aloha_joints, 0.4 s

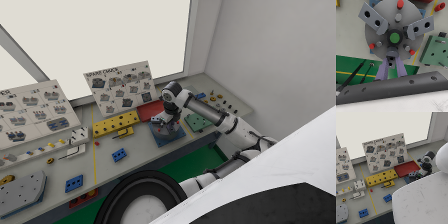R joints 97 83 -81 130 90 -101 10, 548 -199 975, 1 0 -100, 38 -93 0, 21. Torso joints 688. Base. Head -26 49. Camera 240 -34 1477, 60 -29 -75, -44 -90 0
[1.695, 1.444, -1.418, 2.270, 1.570, -1.764, 0.180, 0.19, 0.688, 0.000, 0.000, 0.000, -0.450, 0.849]

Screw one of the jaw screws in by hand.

[1.692, 1.445, -1.418, 2.264, 1.576, -1.767, 0.178, 0.00, 0.688, 0.000, 0.000, 0.000, -0.450, 0.849]
